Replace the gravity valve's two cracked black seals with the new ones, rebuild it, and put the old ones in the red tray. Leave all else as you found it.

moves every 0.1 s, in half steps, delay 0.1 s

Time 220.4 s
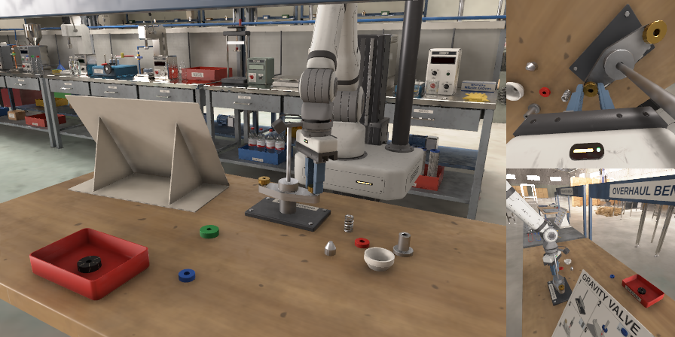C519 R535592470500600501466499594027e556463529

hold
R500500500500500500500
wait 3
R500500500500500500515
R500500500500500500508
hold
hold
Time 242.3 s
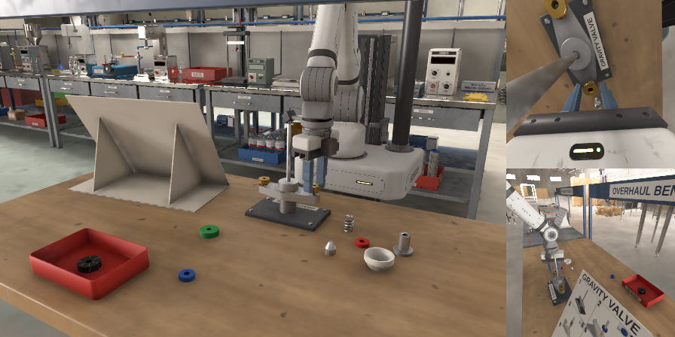C519 R535591469501600501578498563035e556462529

R500500500500576500500
R500500500498556501500
R500500500498532501500
hold
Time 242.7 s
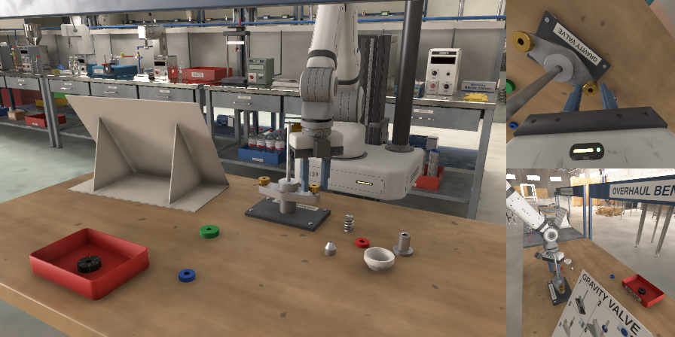C519 R534591469501600500598499518035e556463529

hold
hold
R500498500500500500465
hold
R500500500
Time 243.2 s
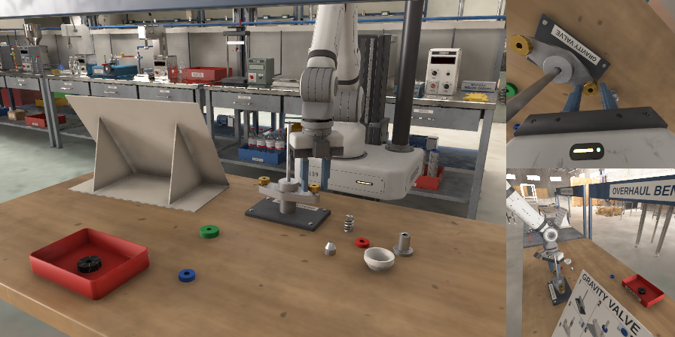C519 R534591469501600500599499516035e556462529

hold
hold
hold
R501500502500480500500
R501500502500458500500
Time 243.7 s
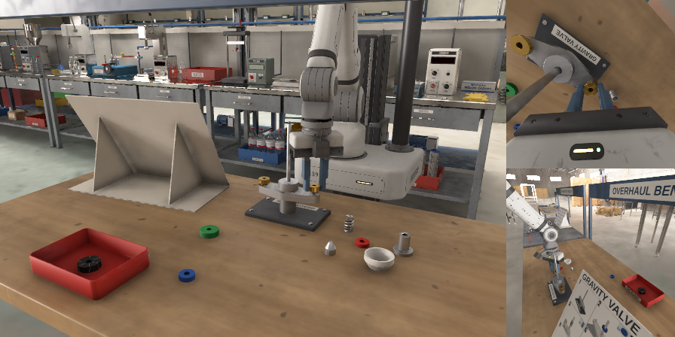C519 R534591469501600500599499516026e556462529

R501500502500432500500
R499500503500414500500
R499498503500406500500
R498498501500404500500
